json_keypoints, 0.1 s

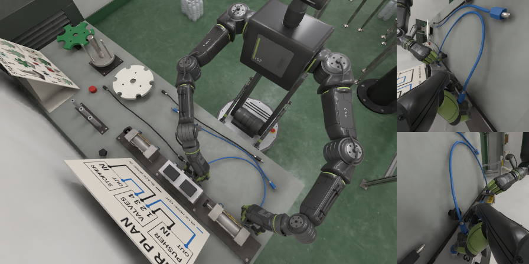R 663 60 38, 61 -2 -79, -19 97 -17, 15, tips 18 26 107, 17 69 107, 6 43 72, -10 41 62, -22 40 56. L 661 336 36, 58 0 -81, 24 96 16, 15, tips 18 -25 106, 17 -68 108, 6 -43 71, -10 -41 61, -21 -39 56. Base. Camera 749 201 885, -28 -28 -92, -66 75 -3
{"right": {"points": [590.0, 62.0, 132.8, 666.6, 43.0, 40.7, 659.8, 77.1, 34.8], "thumb": [18.5, 25.7, 106.6], "index": [17.1, 68.7, 107.4], "middle": [6.4, 43.4, 71.7], "ring": [-9.7, 40.9, 61.6], "little": [-21.6, 39.9, 55.9]}, "left": {"points": [590.7, 336.2, 133.3, 665.0, 352.4, 38.7, 656.7, 318.8, 33.0], "thumb": [18.4, -25.4, 106.3], "index": [17.2, -68.1, 107.6], "middle": [6.3, -43.1, 71.0], "ring": [-9.8, -41.2, 60.7], "little": [-21.3, -39.3, 55.6]}, "base": [0.0, 0.0, 0.000]}

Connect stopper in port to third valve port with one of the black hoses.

{"right": {"points": [589.0, 62.1, 135.1, 665.4, 43.7, 42.8, 658.9, 76.7, 37.1], "thumb": [18.3, 25.9, 106.5], "index": [17.2, 68.1, 107.6], "middle": [6.4, 43.5, 73.9], "ring": [-9.8, 40.4, 63.9], "little": [-21.4, 39.9, 57.6]}, "left": {"points": [590.3, 336.7, 135.7, 664.4, 352.6, 41.0, 656.3, 319.7, 35.4], "thumb": [18.2, -25.7, 106.1], "index": [17.2, -67.8, 107.5], "middle": [6.3, -43.3, 72.8], "ring": [-9.8, -41.5, 64.3], "little": [-21.3, -39.2, 57.3]}, "base": [-0.2, 0.0, 0.000]}
